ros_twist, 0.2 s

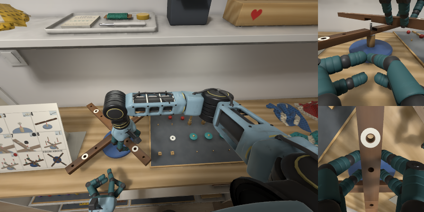R 427 -26 129, 1 0 -100, -40 92 0, 23, tips 18 -20 130, 19 19 131, -19 19 130, -19 -20 131. L 360 75 78, 94 -35 -4, -35 -94 0, 0, tips 1 0 132, 19 -13 105, -19 -13 106, -19 13 105. Base. Head -24 46. Camera 126 -33 625, 64 -28 -72, -41 -91 0

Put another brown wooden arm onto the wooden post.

right_twist: {linear: {x: -0.007, y: -0.001, z: -0.023}, angular: {x: 0.00, y: 0.00, z: 0.00}}
right_gripper: {position: 0.008}
right_thumb: {thumb_x: 0.000, thumb_y: 0.000, thumb_z: 0.000}
right_index: {index_x: 0.000, index_y: 0.000, index_z: 0.000}
right_middle: {middle_x: 0.000, middle_y: 0.000, middle_z: 0.000}
right_ring: {ring_x: 0.000, ring_y: 0.000, ring_z: 0.000}
left_twist: {linear: {x: 0.003, y: -0.005, z: 0.003}, angular: {x: 0.00, y: 0.00, z: 0.00}}
left_gripper: {position: 0.000}
left_thumb: {thumb_x: 0.000, thumb_y: 0.000, thumb_z: 0.000}
left_index: {index_x: 0.000, index_y: 0.000, index_z: 0.000}
left_middle: {middle_x: 0.000, middle_y: 0.000, middle_z: 0.000}
left_ring: {ring_x: 0.000, ring_y: 0.000, ring_z: 0.000}
cmd_vel: {linear: {x: 0.000, y: 0.000}, angular: {z: 0.00}}
head: {pan: 0.00, tilt: 0.00}
